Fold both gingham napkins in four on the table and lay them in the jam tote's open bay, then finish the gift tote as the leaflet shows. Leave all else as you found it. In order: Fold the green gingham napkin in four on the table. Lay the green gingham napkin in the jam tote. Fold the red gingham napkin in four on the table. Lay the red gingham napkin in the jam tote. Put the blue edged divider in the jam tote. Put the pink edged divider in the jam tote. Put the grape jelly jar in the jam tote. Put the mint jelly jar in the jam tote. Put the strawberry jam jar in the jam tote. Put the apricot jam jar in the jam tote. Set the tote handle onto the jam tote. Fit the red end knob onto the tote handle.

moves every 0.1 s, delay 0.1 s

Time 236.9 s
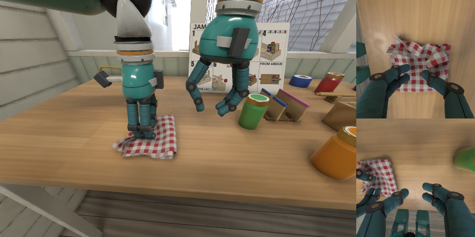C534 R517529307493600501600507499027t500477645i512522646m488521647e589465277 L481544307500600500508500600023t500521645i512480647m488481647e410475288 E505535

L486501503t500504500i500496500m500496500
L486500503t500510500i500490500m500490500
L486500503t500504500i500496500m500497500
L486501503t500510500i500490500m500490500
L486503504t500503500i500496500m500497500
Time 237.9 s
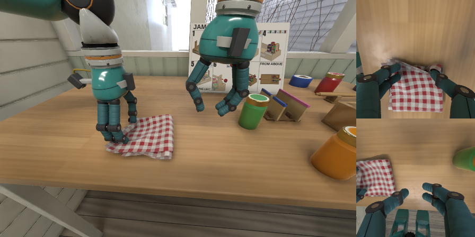C534 R517529307493600501600507499027t500477645i512522646m488521647e589465277 L465546310500600501509499600064t500541646i512460647m488460647e398474283 E505535

L486501501t500504500i500496500m500497500
L486499501t500507500i500492500m500493500
L487496501t500503500i500496500m500496500
L487493501
L487491502t500499500i500500499m500500499
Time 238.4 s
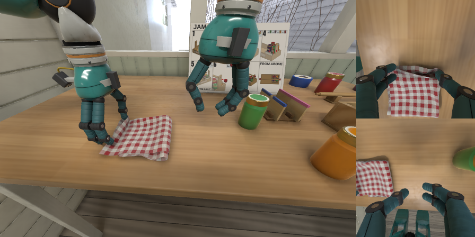C534 R517529307493600501600507499027t500477645i512522646m488521647e589465277 L458545311500600501509499600080t500549646i512452647m488452647e392472279 E505535

L488490502t500499500m500501500
L489490501t500498500i500502500m500503500
L490490501t500496500m500502500
L490489501t500498500i500504500m500503500
L489489501i500502500
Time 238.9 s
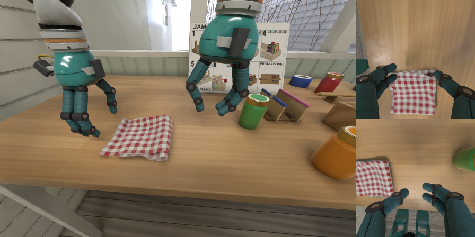C534 R517529307493600501600507499027t500477645i512522646m488521647e589465277 L451540312500600501509499600075t500546646i512454647m488454647e387469276 E505535

L490489500t500496500i500505500m500504500
L490489501t500497500i500503500
L490488501t500498500i500503500
L491488501t500498500i500502500m500503500
L492488500t500497500i500502500
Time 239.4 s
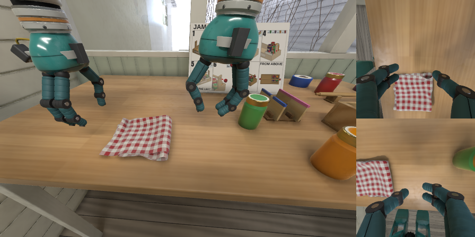C534 R517529307493600501600507499027t500477645i512522646m488521647e589465277 L446533312500600501509499600068t500543646i512458647m488458647e383465273 E505535

L493489500i500503500m500503500
L494490501t500498500
L495493501t500494499i500505499m500505499
L496495501t500498500i500501500m500501500
L498497500
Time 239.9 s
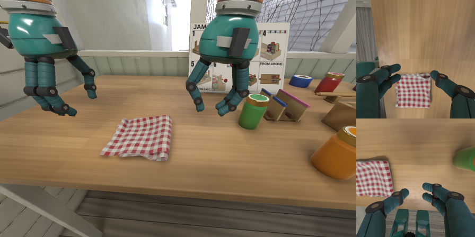C534 R517529307493600501600507499027t500477645i512522646m488521647e589465277 L442528312500600501509499600058t500538645i512463646m488463646e381461271 E505535

hold
L500500500t500501500
hold
Lt500499500i500501500m500501500
L504502499500501500500t500499500
L508505499500502500500t500498500i500503500m500503500
L513508497499503500500t500496500
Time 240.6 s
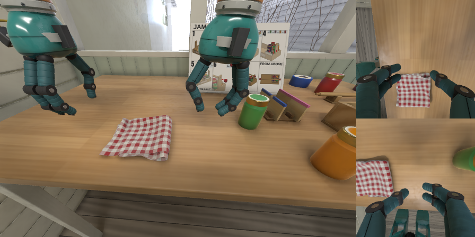C534 R517529307493600501600507499027t500477645i512522646m488521647e589465277 L443528312500600501510499600059t500538646i512462647m488462647e381461271 E505535

L516511496499504500500i500503500m500503500e509504509
L517513496500504500500
L516514497500504500500t500494499i500505499m500505499
L514515497500505499500t500499500i500501500m500501500
L512515498500505499500t500495499i500503500m500503500
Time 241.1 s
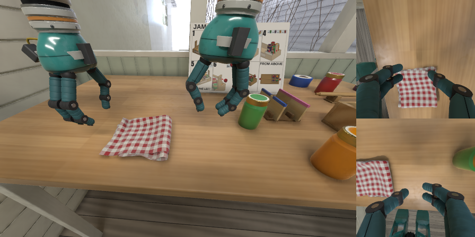C534 R517529307493600501600507499027t500477645i512522646m488521647e589465277 L452535310500600499517501599048t500532645i512467646m488467646e386465275 E505535

L509516498500504500500t500499500
L507517498500503500500t500497500
L505519499t500501500
L505519500i500501500m500501500
L503515500
